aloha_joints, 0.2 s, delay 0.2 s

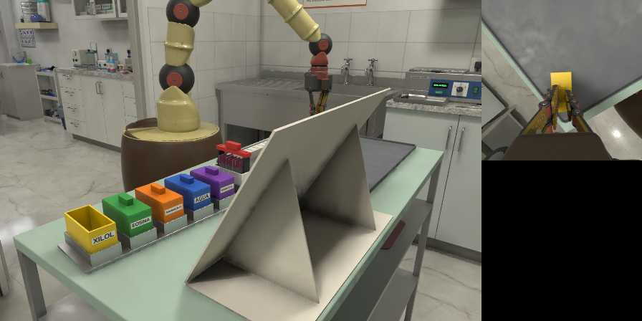R joints -19 8 27 100 -1 44 72, 526 171 924, 1 -1 -100, -79 -61 -1, 13. Torso joints 156. Base. Camera 654 -1190 1226, -28 90 -32, 95 30 0
[-0.336, 0.144, 0.467, 1.745, -0.013, 0.771, 1.254, 0.10, 0.156, 0.000, 0.000, 0.000]

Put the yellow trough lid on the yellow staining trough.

[-0.220, 0.004, 0.421, 1.816, 0.001, 0.882, 1.103, 0.05, 0.156, 0.000, 0.000, 0.000]
